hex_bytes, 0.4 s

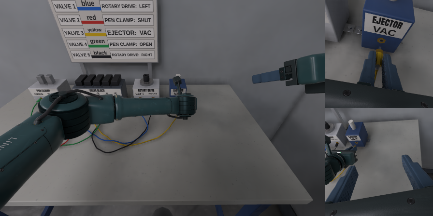R 271 166 337, -22 57 79, 96 -1 27, 75. L 71 385 529, 1 56 83, 100 0 -2, 12. Base. Head 0 38. Camera 1283, 0 62 79, 100 0 0

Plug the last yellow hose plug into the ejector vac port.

800800800800800800513840803858800800800FFA800800800800800
